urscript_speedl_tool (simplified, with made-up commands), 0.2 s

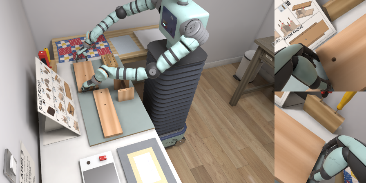R -360 980 1280, 7 97 -23, -95 0 -31, 36, tips 8 7 105, 10 74 104, 5 36 61. L -267 982 990, -8 97 23, 95 0 32, 37, tips 9 -5 104, 11 -73 105, 5 -36 62. Base. Camera 1867, 3 70 71, 100 -5 0

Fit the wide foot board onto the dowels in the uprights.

right: speedl(in_tool([0.009, 0.000, 0.002, -0.01, -0.01, -0.01]), a=5)
right: rq_move(145)
right: set_thumb([0.000, 0.000, 0.000])
right: set_index([0.000, -0.008, 0.004])
right: set_middle([0.000, 0.000, 0.000])
left: speedl(in_tool([0.008, 0.001, 0.003, -0.02, 0.03, 0.02]), a=5)
left: rq_move(139)
left: set_thumb([0.003, -0.005, -0.001])
left: set_index([0.000, 0.000, 0.000])
left: set_middle([0.000, 0.000, 0.000])
set_base([0.000, 0.000, 0.00])
